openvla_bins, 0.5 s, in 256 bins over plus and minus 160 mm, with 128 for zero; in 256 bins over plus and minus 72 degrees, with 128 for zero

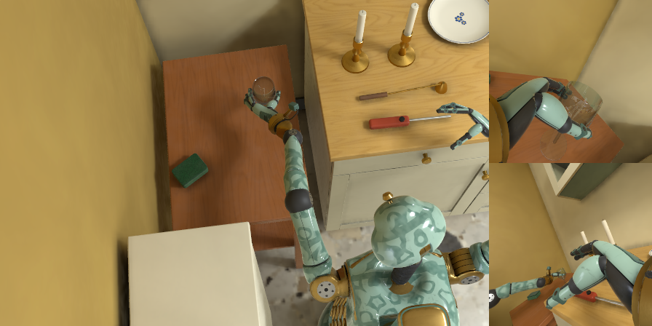R 527 -90 1610, -94 32 14, -32 -95 3, 81, tips 13 -10 103, 18 89 104, 3 90 105. L 59 -210 1862, 12 -73 67, 99 5 -12, 72, tips 13 2 105, 18 -82 106, 4 -83 105. Camera 2499, -8 -39 -92

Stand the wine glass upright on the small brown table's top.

128 128 128 128 128 128 255 128 128 128 128 128 128 128 128 128 124 159 101 128 128 128 255 128 130 127 128 126 127 128 126 128
